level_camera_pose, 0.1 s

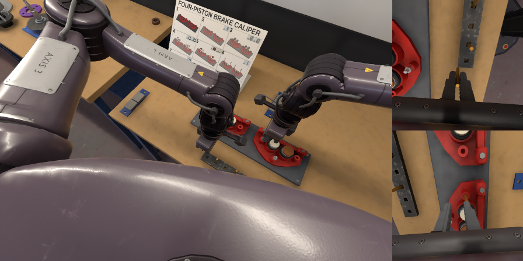R 252 536 233, 0 100 1, 55 0 84, 22. L 47 563 207, 0 100 0, -55 0 -84, 7. Base. Camera 657, 0 90 43, 100 0 0
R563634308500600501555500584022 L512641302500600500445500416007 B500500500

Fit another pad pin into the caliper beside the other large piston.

R554634299500600500555500584024 L513637312500600500445500416000
